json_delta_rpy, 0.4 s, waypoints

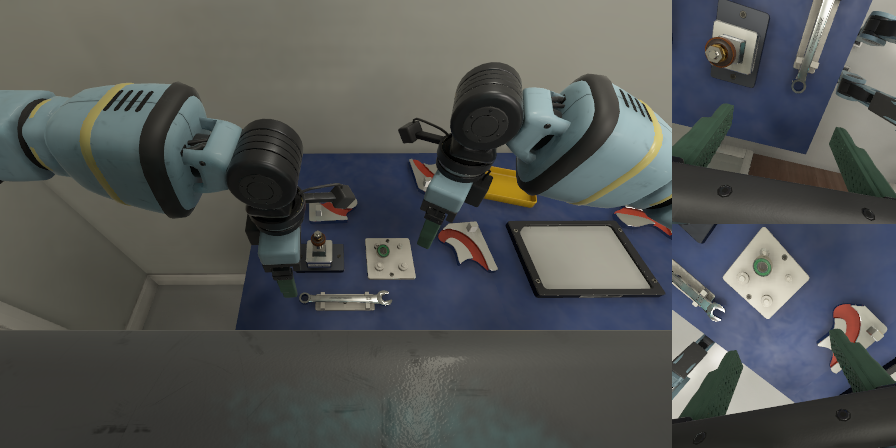R 409 -165 153, -1 0 -100, 85 -52 0, 82. L 347 73 127, 0 0 -100, -100 -6 0, 91. Base. Head 0 54. Camera 114 0 552, 59 0 -81, 0 -100 0

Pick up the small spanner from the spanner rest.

{"right": {"position": {"x": 2.8, "y": 12.7, "z": -1.3}, "rotation": {"roll": -0.1, "pitch": -0.3, "yaw": 1.2}, "grip": 0.72}, "left": {"position": {"x": -5.3, "y": -10.7, "z": -5.4}, "rotation": {"roll": 0.0, "pitch": 0.1, "yaw": -2.9}}, "head": {"pan": 0.0, "tilt": -0.1}}
